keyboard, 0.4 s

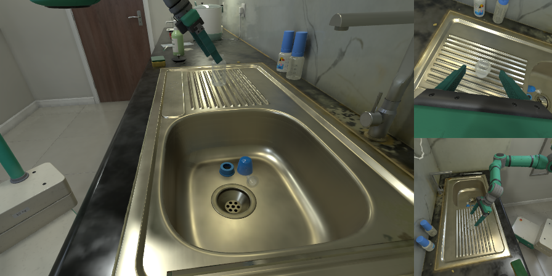R 16 175 821, 53 83 17, 30 0 -95, 100. Camera 441, -1 54 84, 100 2 0

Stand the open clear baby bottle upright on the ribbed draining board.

> a26 r56 s8
